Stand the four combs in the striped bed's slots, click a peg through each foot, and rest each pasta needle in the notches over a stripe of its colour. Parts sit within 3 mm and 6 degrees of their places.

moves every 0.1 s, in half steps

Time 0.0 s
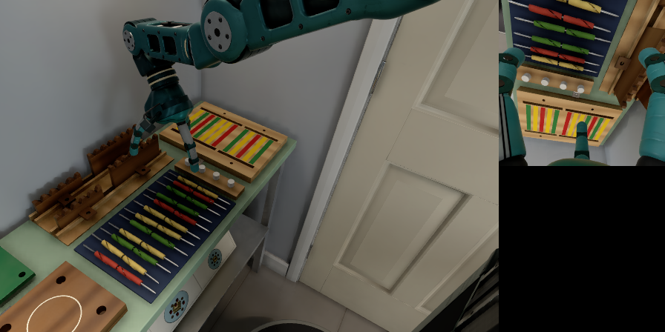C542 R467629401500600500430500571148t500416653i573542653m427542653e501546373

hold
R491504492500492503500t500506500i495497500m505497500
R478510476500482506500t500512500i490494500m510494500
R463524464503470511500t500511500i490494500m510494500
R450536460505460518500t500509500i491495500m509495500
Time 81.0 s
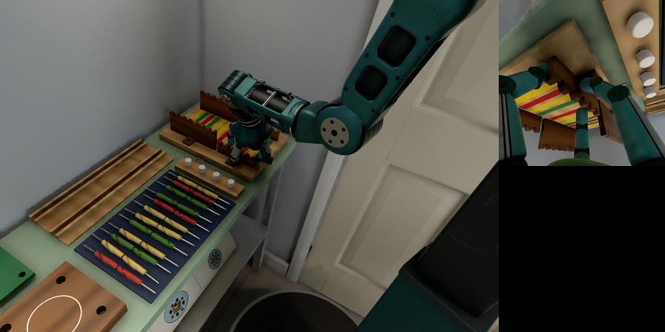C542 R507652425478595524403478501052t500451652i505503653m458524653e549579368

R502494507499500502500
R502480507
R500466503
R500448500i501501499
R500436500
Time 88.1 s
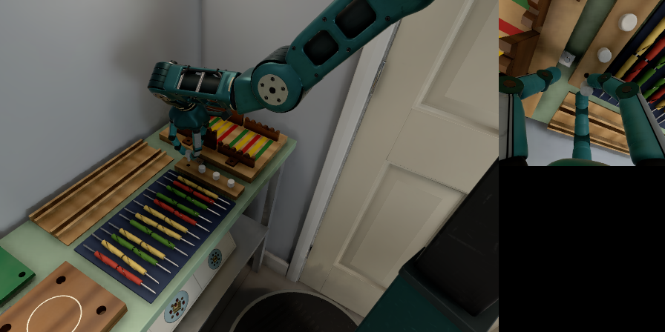C542 R475647423500600500450500413032t500461653i515509655m485508655e521568378

R492446544502500497500
R488444566505500496500
R487452580
R490464580504500498500
R492474567
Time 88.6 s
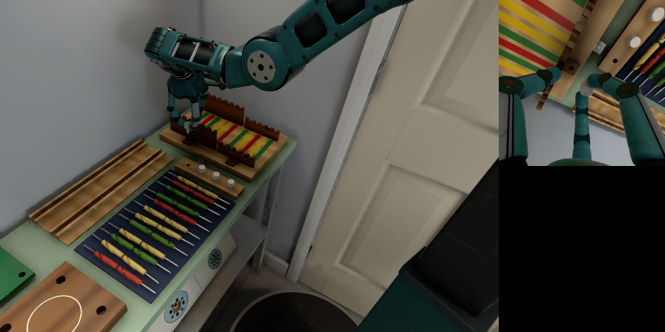C542 R472634439502600503450504413032t500461653i515509655m485508655e516561387

R495482549
R498492526
hold
R500500500
hold
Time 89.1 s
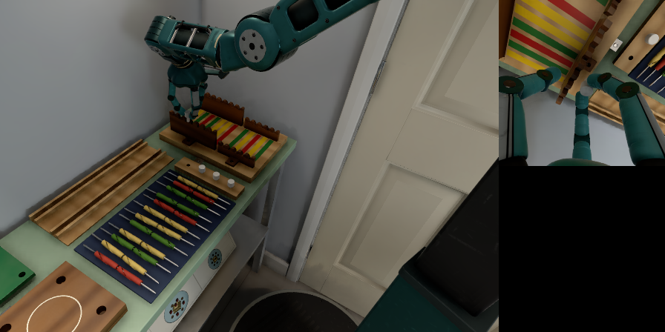C542 R471632446502600504450504413032t500461653i515509655m485508655e513557391

hold
R500510500e499508502
R500526500e499524502
R501544498e499536502
R500552500e495536504
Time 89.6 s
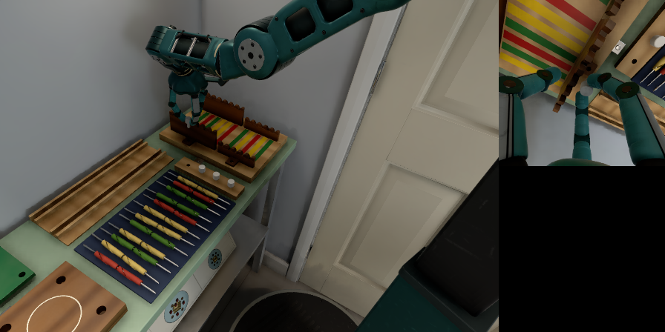C542 R472639446502600504450504413032t500461653i515509655m485508655e513560391

R500546500e496536502
R499540502e499538502
R500534500e501544498
R500522500e504542498
Re504526498
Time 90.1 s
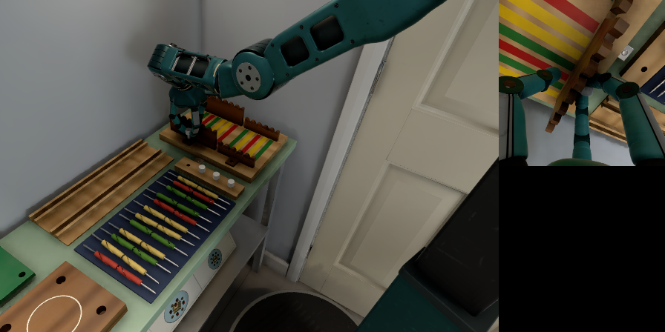C542 R471647446502600504450505414032t500461653i515509655m485508655e513571391

hold
hold
hold
hold
R500502497
R499504494
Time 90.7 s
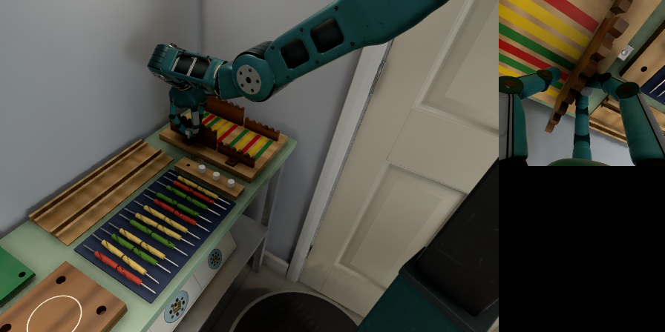C542 R471647445502600504450504413032t500461653i515509655m485508655e513571391

hold
hold
hold
R498500499
R498500496
hold
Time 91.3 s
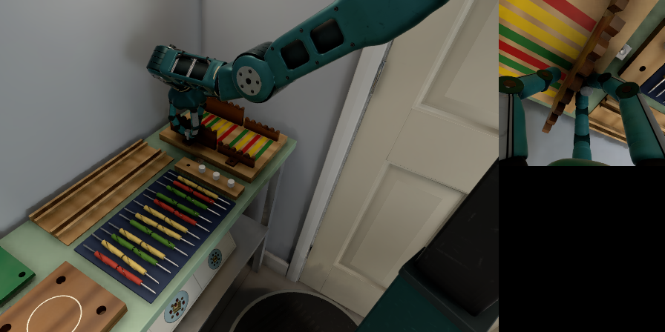C542 R471647445502600504450505413032t500461653i515509655m485508655e513572391

hold
hold
R502504501
R502506504
R500506503
R499508502
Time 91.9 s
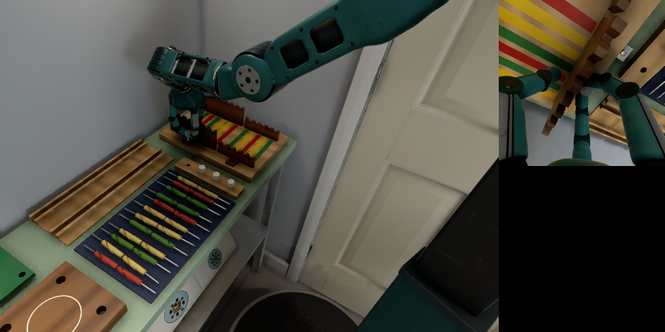C542 R471648445502600504450504413032t500461653i515509655m485508655e513571391

R500510500
R501508498
hold
R501504498
hold
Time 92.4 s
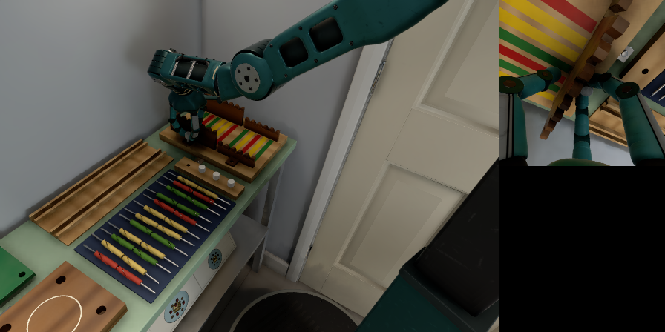C542 R471650445502600504450505413032t500461653i515509655m485508655e512571391

R500502500
hold
hold
R500506500
R500510500
R501514498
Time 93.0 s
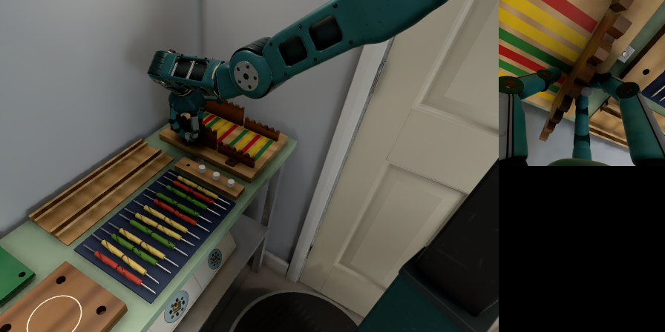C542 R471650445502600504450504413032t500461653i515509655m486508655e511570392

R501514498
R500510500
hold
hold
Ri507504500m493504500
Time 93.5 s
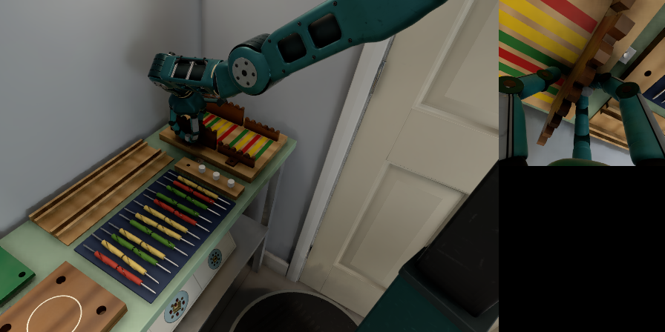C542 R471652445502600504450504413032t500461653i515509655m486508655e511569392

Ri507504499m493504499
hold
Ri507504500m493504500
Ri504502500m496502500
Ri502501499m498501499
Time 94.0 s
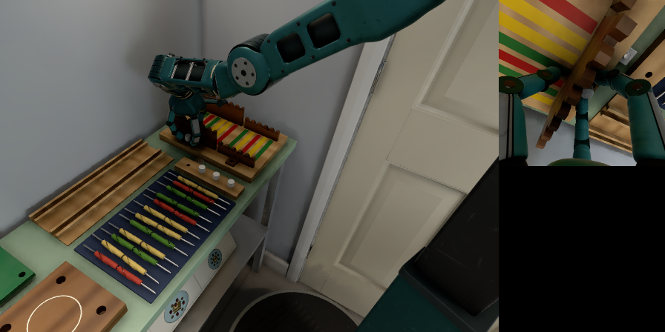C542 R471653445502600504450504413045t500461653i524514654m477513654e510569392

hold
hold
hold
R500486500
R502472501
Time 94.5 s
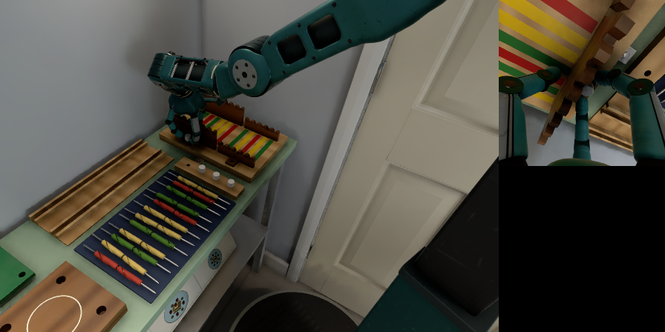C542 R471652445502600504450505413045t500461653i524514653m477513653e511570392

R508472499m499500500
R515480496
R522490491
R524496491
R522504491
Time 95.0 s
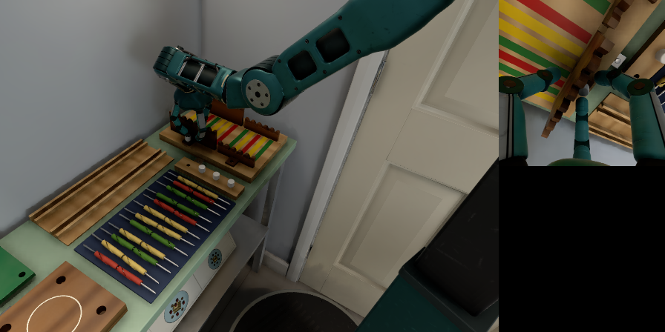C542 R476647443502600504450504414046t500461653i524514653m476514653e517576388

R512510494
R505514496
R501516498
R503520500
R503524500m496502502
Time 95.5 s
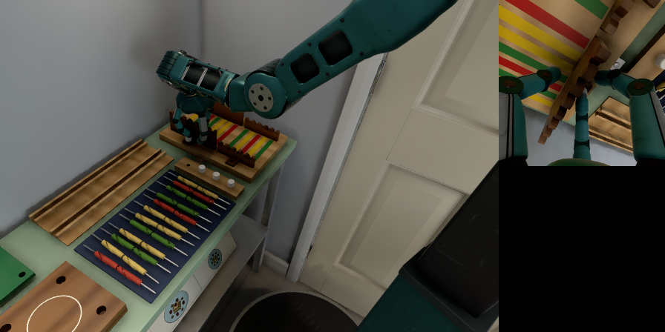C542 R476649443501600504450504413044t500461653i524514653m479512651e519577387

R504526501m493504503
R504524501m491505504
hold
R506516499m491505504
R506508499498502496500
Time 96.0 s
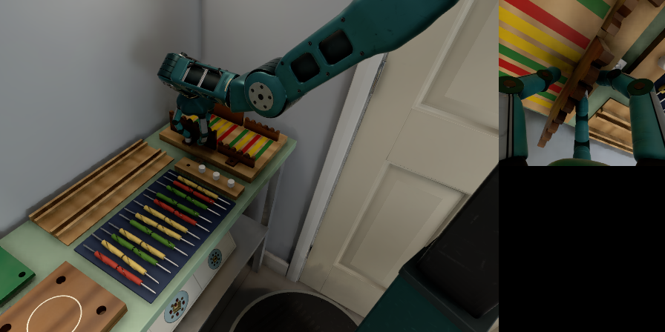C542 R476650443500600504450504413044t500461653i524514653m479512650e518577388

R504496501
R503486500
R500476500m494503503
R501466498m500500501
R500456500m504498499
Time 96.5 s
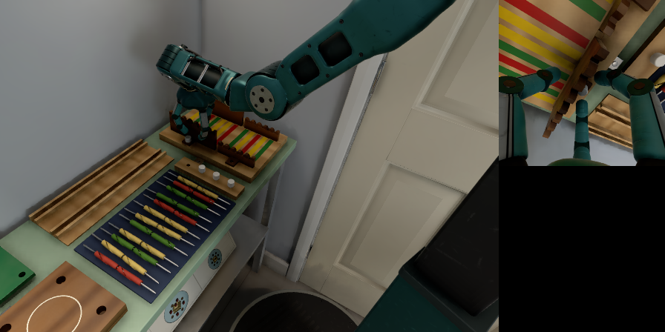C542 R477645443502600504450504414049t500461653i524514653m472516654e520578387

R500452500m505497499
R499454502m504498499
R499464502m502499499
R499472502
hold
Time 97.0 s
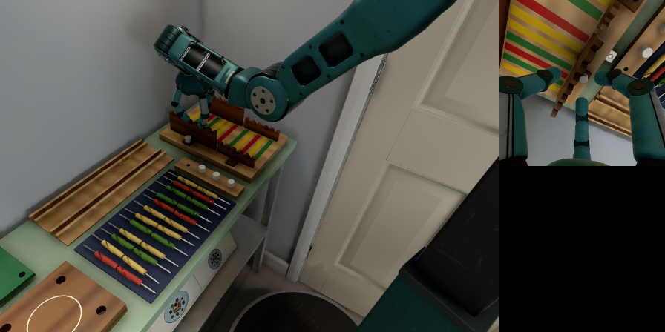C542 R477635443502600504450504414046t500461653i524514653m476514652e520579387

R502494501
hold
hold
R505496486
R513494467
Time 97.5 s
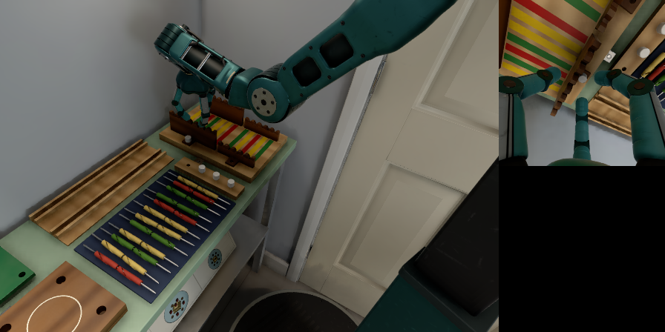C542 R477634442502600504450504414046t500461653i524514653m476514652e520579386

R525500441
R535510424497500500500
R544520408496500502500
R549526402496500502500
R548532406496500502500
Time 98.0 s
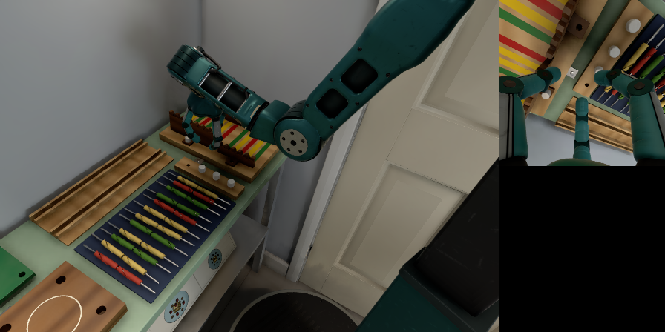C542 R488638420501600502450502414046t500461653i524514653m476514652e533589373

R541534423494500501500
R529534449
R517532470
R507522488
hold
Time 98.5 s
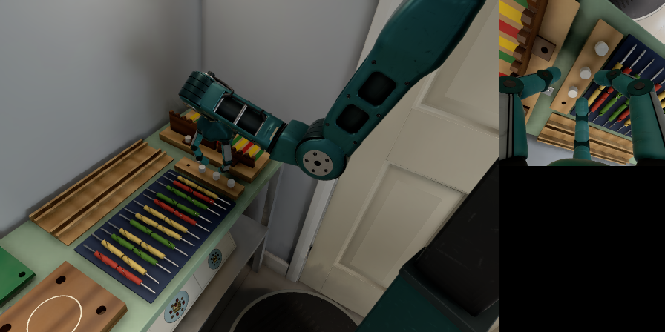C542 R493645410500600500449500414046t500461653i524514653m476514652e543593366

hold
hold
R502512501
R503526502
R506536502
R505538504
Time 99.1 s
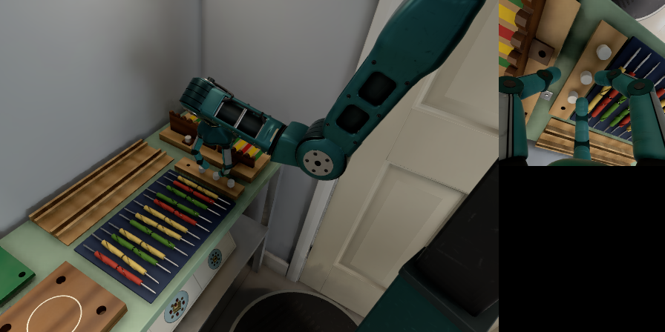C542 R494650411501600500449500414046t500461653i524514653m476514652e543593366

R503534502
R502524501
R501514498
hold
R500500500
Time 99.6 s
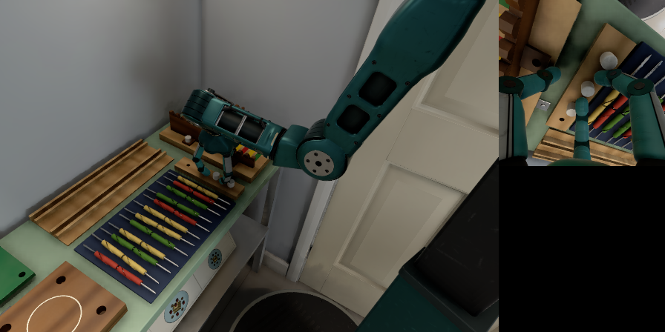C542 R494655411501600500449500414046t500461653i524514653m476514652e543593366

hold
hold
hold
Ri493496501m507496501
hold
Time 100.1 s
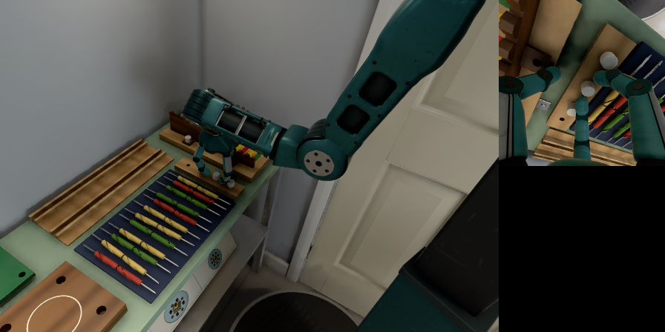C542 R494655411501600500449500414042t500461653i521512654m479512653e544593366

Ri492496500m507496501
Ri490494498m509495499
Ri490494497m510494498
Ri490494497m510494497
Ri489493496m511493496
